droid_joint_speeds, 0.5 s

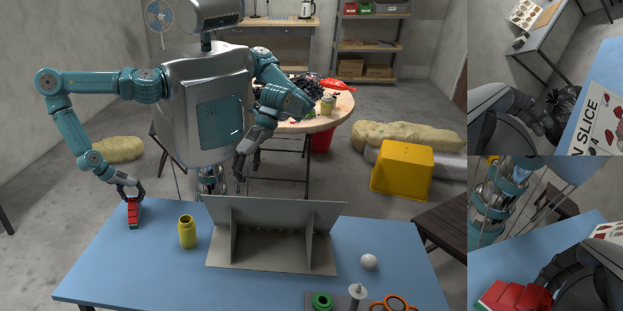R joints 78 125 -142 124 129 -26 -119, 60 -375 86, 0 1 -100, 47 88 1, 26, tips 15 26 124, 24 67 125, 6 67 125. L joints 75 -5 -54 75 64 -81 -9, 479 -133 338, 0 0 -100, -25 97 0, 48, tips 15 -15 124, 24 -78 126, 6 -78 125. Torso joints 360. Base. Camera 1100 -588 859, -72 47 -52, 56 82 -3

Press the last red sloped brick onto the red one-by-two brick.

[0.03, -0.02, -0.03, -0.02, 0.01, 0.01, -0.01, 0.88, 0.000, 0.000, 0.000, 0.000, 0.000, 0.000, 0.000, 0.000, 0.000, 0.00, 0.00, 0.00, 0.00, 0.00, 0.00, 0.00, 0.50, 0.000, 0.000, 0.000, 0.000, 0.000, 0.000, 0.000, 0.000, 0.000, 0.000, 0.000, 0.000, 0.000]
